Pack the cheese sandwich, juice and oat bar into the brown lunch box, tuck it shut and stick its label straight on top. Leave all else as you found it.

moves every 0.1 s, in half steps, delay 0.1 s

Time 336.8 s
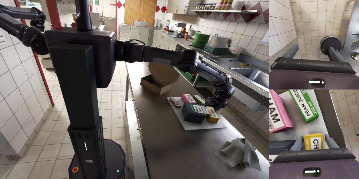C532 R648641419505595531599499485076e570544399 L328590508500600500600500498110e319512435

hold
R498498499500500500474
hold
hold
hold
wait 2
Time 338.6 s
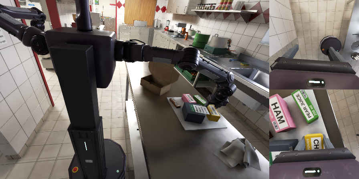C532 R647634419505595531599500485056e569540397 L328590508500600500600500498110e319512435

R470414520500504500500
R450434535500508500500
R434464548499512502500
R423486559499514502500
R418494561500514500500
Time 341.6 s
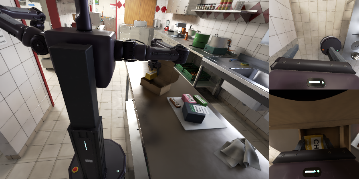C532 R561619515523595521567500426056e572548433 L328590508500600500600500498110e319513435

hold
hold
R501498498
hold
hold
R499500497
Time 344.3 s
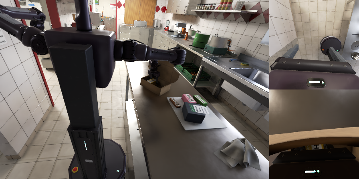C532 R563642518523595520567500426056e571552437 L327590508500600500600500498110e319512435

hold
hold
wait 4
R498498499
hold
R499484497
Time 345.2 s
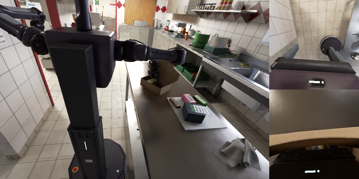C532 R563642518523595520567500426072e571552437 L328590508500600500600500498110e319512435

R498460495
R493434491
R488416486
R500420474506496500500
R523442451515488500500
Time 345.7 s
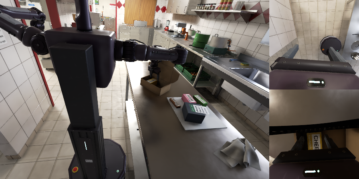C532 R562629516523595521567500426072e572549434 L328590508500600500600500498110e319512435

R542466431520480500500
R555484421522476499500e482456351
R560492419524476499500e464458350
R561494422524476499500e450462366
R565496428519476495500e449468396
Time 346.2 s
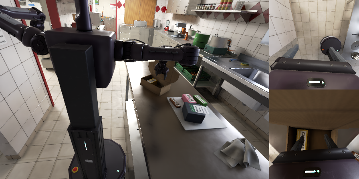C532 R573620499518589541579512440072e569538399 L328590507500600500600500498110e319513435

R568498431515474495500e454476424
R571498435509472495500e466482453
R577500437503472493500e479484474
R578504438497472492500e492488492
R583502437491472492500e503480512
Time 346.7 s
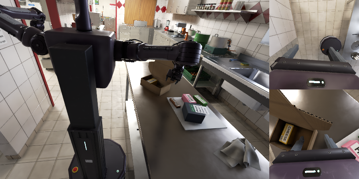C532 R593620481510583555592514463072e559531380 L327590508500600500600500498110e319512435

R582500439486472492500e512480527
R583498442483470493500
R584498444483470493500
R584500446485470494500
R584502444485470494500
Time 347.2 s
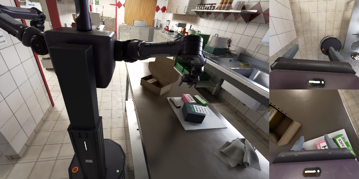C532 R616620465501589546599504489072e562526388 L328590508500600500600500498110e319512435

R587502443485468494500
R584502444485470494500
R581498447487472495500
R567498455488476497500
R546498467492482499500
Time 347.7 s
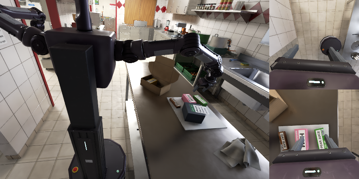C532 R640620451494594533598500518072e570528409 L328590508500600500600500498110e319512435

R526498480496490498500
R511498489499496497500
hold
hold
hold
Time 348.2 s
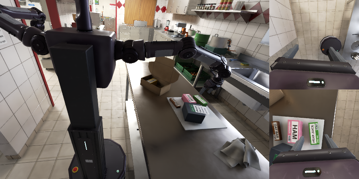C532 R647621447492595529596500528072e572534418 L328590508500600500600500498110e319513435

hold
R496522505500500500493
R493546510
R493560512
R495560507
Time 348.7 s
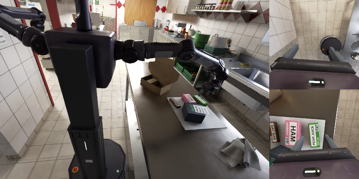C532 R646628449491595529596500528067e573537419 L328590508500600500600500498110e319512435

R497554501
R499546497
R497538497e500524504
R497530497
R497516497
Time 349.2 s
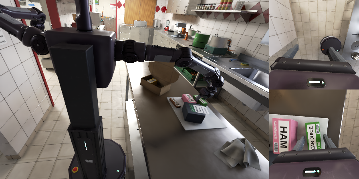C532 R646641450491595529596500528065e573547422 L328590508500600500600500498110e319512435

hold
hold
hold
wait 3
R497496497
hold
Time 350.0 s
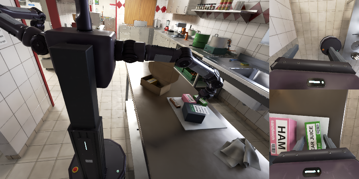C532 R646643449492595528596500527065e573547421 L328590508500600500600500498110e319512435

hold
hold
R499500497500500500474
hold
R499498497
hold
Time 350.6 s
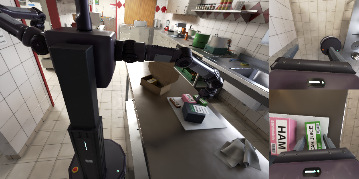C532 R646643449492596528596500528055e573547421 L328590508500600500600500498110e319512435

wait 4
R497498497500500500490
hold
hold
hold
R498486499
R498464499
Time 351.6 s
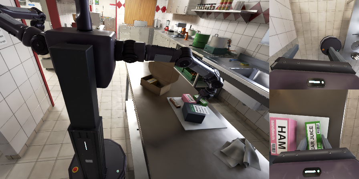C532 R646643449492596528596500527046e573547421 L328590508500600500600500498110e319512435

R497442497
R493418497
R482414501498504499500e494420467
R460438511498512499500e487422449
R445466516499516502500e483438438
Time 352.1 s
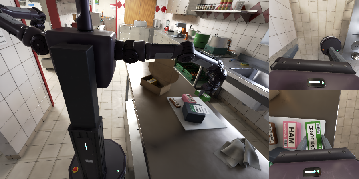C532 R645627450493596528597500526046e573536418 L328590508500600500600500498110e319512435

R436478518499520502500e478448439
R421488523497528501500
R407496530497532501500
R400498531497534501500
R399496533497534501500
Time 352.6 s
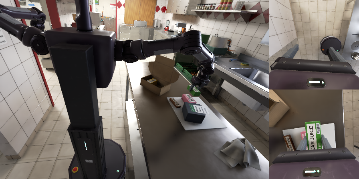C532 R626622456499596527600500503046e566523400 L328590508500600500600500498110e319512435

R399494533498534499500
R400494536500534500500
R403494539502536501500
R410496544500536500500
R415500551500536500500
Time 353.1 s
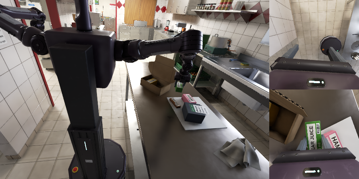C532 R599621466508597524595499470046e561522389 L328590508500600500600500498110e319512435

R422502556502536501500
R428502558503534499500
R433500561503534499500
R438498565504536500500
R446498560505532498500
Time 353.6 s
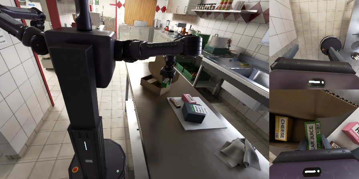C532 R578622481517596521580499440046e567528398 L328590508500600500600500498110e319512435

R461498542503522499500
R476498525503514499500
R490498509
hold
hold
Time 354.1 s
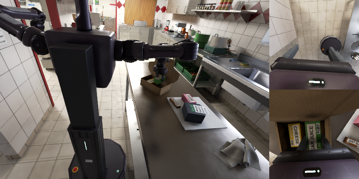C532 R569622492522595520567500426046e571535409 L328590508500600500600500498110e319512435

hold
hold
hold
R500498500
hold
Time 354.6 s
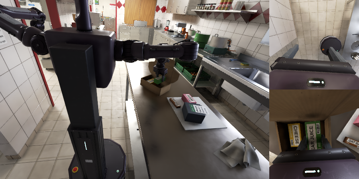C532 R569622492522595520567500426046e571535409 L328590508500600500600500498110e319512435

hold
R510520507500502500500
R519542512
R515560511
R510566507
